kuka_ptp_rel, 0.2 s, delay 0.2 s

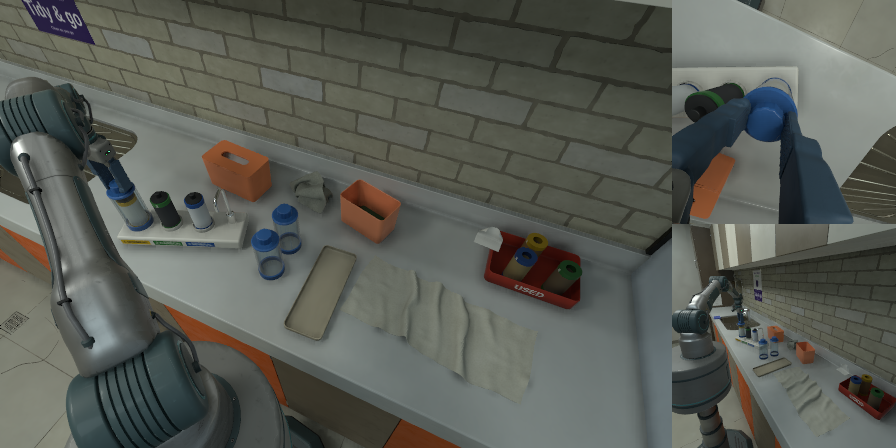R joints -64 60 56 0 64 52, 348 657 205, -1 0 -100, -21 98 0, 40. Torso joints 391. Base. Camera 49 -263 901, 56 33 -76, 53 -85 1

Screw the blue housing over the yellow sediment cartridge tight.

PTP_REL {A1 0.30, A2 0.59, A3 -1.22, A4 0.17, A5 0.96, A6 10.29}
GRIP(31.0)
